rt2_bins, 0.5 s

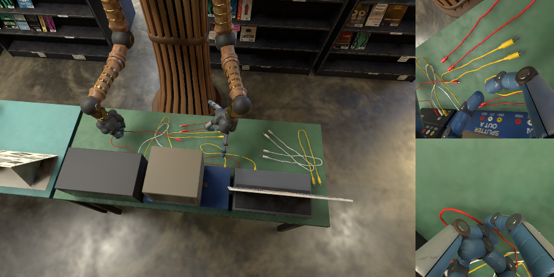R 567 -221 856, -5 13 -99, -38 92 14, 0, tips 0 17 154, 9 0 177, 0 -25 111, -10 0 176. L 530 289 910, -3 -39 -92, -36 86 -36, 10, tips 0 14 163, 146 0 158, 0 -15 163, -145 0 158. Base. Camera 1104 346 2061, -41 -7 -91, -11 99 -3

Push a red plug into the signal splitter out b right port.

0 128 128 128 128 128 128 255 128 128 127 128 128 128 128 128 128 128 128 128 125 126 122 147 136 190 255 128 125 127 128 128 128 128 132 127 128 128 128 128 128 128
